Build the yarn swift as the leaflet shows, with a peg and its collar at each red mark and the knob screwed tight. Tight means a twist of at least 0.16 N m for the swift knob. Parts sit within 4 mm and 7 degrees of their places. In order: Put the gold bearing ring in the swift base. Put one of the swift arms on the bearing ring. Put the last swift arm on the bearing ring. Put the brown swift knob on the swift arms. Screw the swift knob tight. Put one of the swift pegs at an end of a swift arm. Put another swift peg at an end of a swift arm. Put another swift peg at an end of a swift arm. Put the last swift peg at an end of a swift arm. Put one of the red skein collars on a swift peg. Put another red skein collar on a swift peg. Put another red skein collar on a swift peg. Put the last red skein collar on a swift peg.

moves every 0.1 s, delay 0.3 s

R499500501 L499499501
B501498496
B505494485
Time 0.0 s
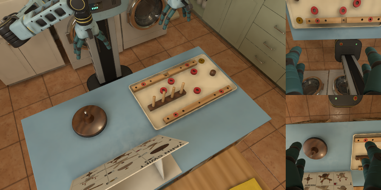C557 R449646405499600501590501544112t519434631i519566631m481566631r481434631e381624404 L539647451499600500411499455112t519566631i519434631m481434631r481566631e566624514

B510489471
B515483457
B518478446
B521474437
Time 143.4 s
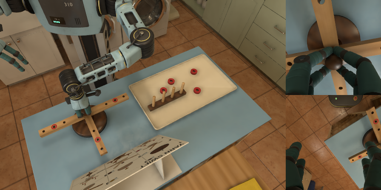C557 R369646383500600501600501492112t519434631i519566631m481566631r481434631e310624416 L438697358500600500521500402000t520506630i519492631m481491630r481511631e502633399

L501499501500561500500
L500499501500545500500
L500499501499526500500
hold
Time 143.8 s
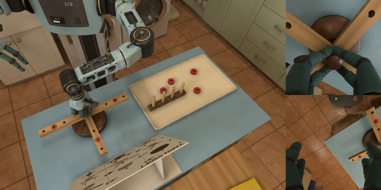C557 R369646383500600501600501492112t519434631i519566631m481566631r481434631e310624416 L438697358500600499451499413000t520506630i519492631m481491630r481511631e502632399

hold
hold
hold
Lt499490495i500518491
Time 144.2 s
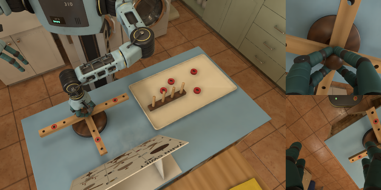C557 R369646383500600501600501492112t519434631i519566631m481566631r481434631e310624417 L438697358500600499427499431000t520506630i519492631m481491630r481511631e502632399

Lt499496497i500511494m500511494r500488494
Lt499506500i500498499m500499499r500500499
Lt499513501i500489500m500490500r500509500
Lt499514502i500487501m500488501r500510501
Lt499512502i500487501m500488501r500510501
Lt499505500i500493500m500493500r500505500
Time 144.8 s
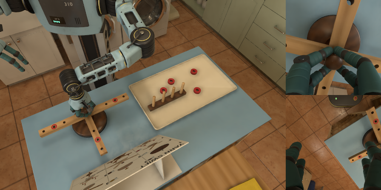C557 R369646383500600501600501492112t519434631i519566631m481566631r481434631e310624417 L438698358499600499427499432002t520509630i519491630m481490630r481512631e502632399

L501500501t500501500i500498500m500498500r500501500
L501500501500496500500t500499500m500501500
L500500501500477500500t500499500i500501500
L500499501500456500500e498500499
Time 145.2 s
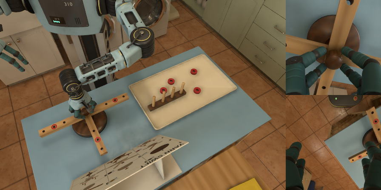C557 R369646383500600501600501492112t519434631i519566631m481566631r481434631e310624417 L438697358500600499427499432028t518522631i519478631m481478631r481522631e502632399

L500499501500439500500
L500499501500430500500e497498498
L500499501500427500500
L500499501500426500500
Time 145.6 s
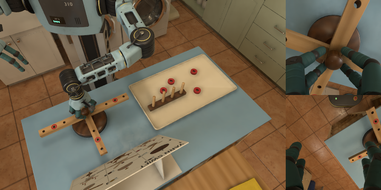C557 R369646383500600501600501492112t519434631i519566631m481566631r481434631e310624417 L438697358500600499449499414026t518521631i519479631m481479631r481521631e502632399

L500499501500426501500
L500499501500426501500e498500499
L500500501500426500500
L501500501500426500500
